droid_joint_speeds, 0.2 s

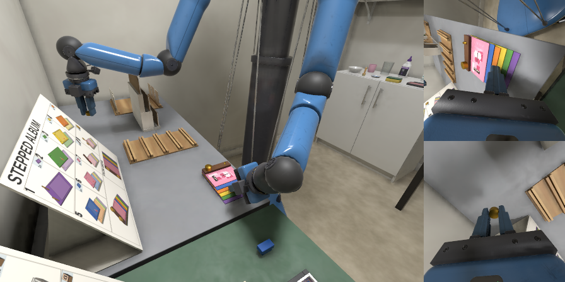R joints 35 19 88 -6 -106 -66, 453 -507 144, -4 -9 -100, -49 87 -6, 22. L joints 2 11 66 37 -101 -32, 410 96 22, -34 -61 -72, 36 62 -70, 0. Torso joints 732. Base. Camera 858 277 458, -75 -44 -50, -52 86 2

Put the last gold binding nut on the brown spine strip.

[-0.38, -0.37, 0.59, 0.00, -0.14, -0.92, 0.91, 0.00, 0.00, 0.00, 0.00, 0.00, 0.00, 1.00, 0.000, 0.000, 0.000, 0.00]
